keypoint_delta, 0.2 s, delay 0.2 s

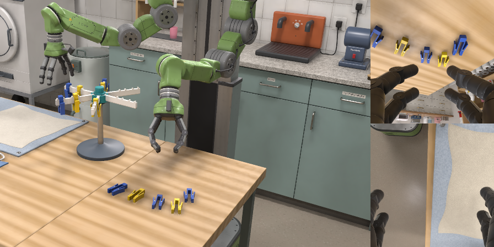R -496 577 1840, 0 100 0, -40 0 -91, 126, tips 18 -74 147, 18 74 147, -18 74 147, -18 -74 147. L -25 603 1267, 0 82 -57, 100 0 1, 38, tips 18 27 146, 18 -27 146, -18 -27 146, -18 26 146. Base. Camera 741, 2 38 92, 100 -5 0

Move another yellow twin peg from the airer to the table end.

R500500500m500500500 L430431520504518527495517526t500500500m500499500r500500500 B500500500
